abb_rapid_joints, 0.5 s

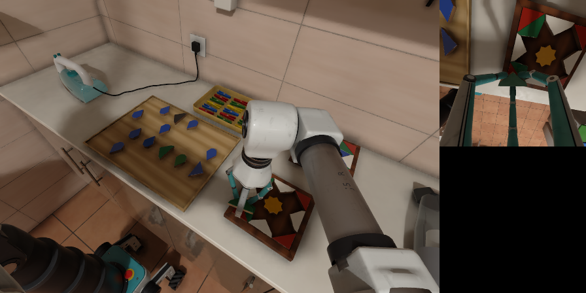R joints 75 81 -82 111 -96 84 -41, 401 -372 72, 0 0 -100, -31 -95 0, 29, tips 0 -20 199, 17 11 200, -19 11 199. Torso joints 440. Base. Camera 144 -430 598, 56 31 -76, 54 -84 5
MoveAbsJ [74.7,80.7,-82.3,111.4,-95.5,83.7,-41.4], vmax, fine, tool0;
g_MoveTo 28.5;
Set_thumb [0.0,-20.0,199.3];
Set_index [17.4,10.6,199.7];
Set_middle [-18.6,11.0,199.5];
Set_torso [440.1];
Set_base [0.0,0.0,0.0];

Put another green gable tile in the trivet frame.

MoveAbsJ [71.8,86.5,-81.6,98.6,-93.2,80.1,-88.6], vmax, fine, tool0;
g_MoveTo 13.8;
Set_thumb [0.0,-14.7,197.6];
Set_index [9.9,7.8,197.7];
Set_middle [-9.6,6.1,196.6];
Set_base [0.0,-0.1,0.0];
